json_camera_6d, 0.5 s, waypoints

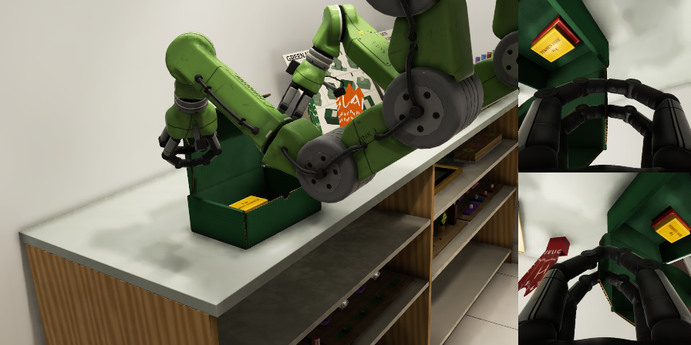R 58 -121 1354, -47 82 33, -9 33 -94, 0, tips 19 -5 146, 18 5 147, -18 5 145, -18 -8 146. L -134 -25 1146, -9 66 75, -96 14 -24, 0, tips 19 7 129, 18 -3 129, -18 -5 130, -18 9 131. Base. Camera 1297, -7 -95 -31
{"right": {"position": [0.058, -0.121, 1.354], "rotation": [0.877, 0.473, 0.079, -0.092, 0.327, -0.940], "gripper": 0.000, "thumb": [0.019, -0.005, 0.146], "index": [0.018, 0.005, 0.147], "middle": [-0.018, 0.005, 0.145], "ring": [-0.018, -0.008, 0.146]}, "left": {"position": [-0.134, -0.025, 1.146], "rotation": [0.261, 0.742, -0.618, -0.961, 0.139, -0.239], "gripper": 0.000, "thumb": [0.019, 0.007, 0.129], "index": [0.018, -0.003, 0.129], "middle": [-0.018, -0.005, 0.130], "ring": [-0.018, 0.009, 0.131]}, "base": [0.000, 0.000, 0.000]}

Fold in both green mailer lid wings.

{"right": {"position": [0.050, -0.107, 1.329], "rotation": [0.740, 0.660, -0.128, -0.425, 0.311, -0.850], "gripper": 0.000, "thumb": [0.019, 0.012, 0.137], "index": [0.018, -0.020, 0.131], "middle": [-0.018, -0.015, 0.133], "ring": [-0.018, 0.016, 0.133]}, "left": {"position": [-0.113, -0.028, 1.158], "rotation": [0.484, 0.773, -0.409, -0.812, 0.224, -0.539], "gripper": 0.000, "thumb": [0.019, -0.001, 0.124], "index": [0.018, 0.010, 0.120], "middle": [-0.018, 0.009, 0.120], "ring": [-0.018, -0.007, 0.121]}, "base": [0.000, 0.000, 0.000]}
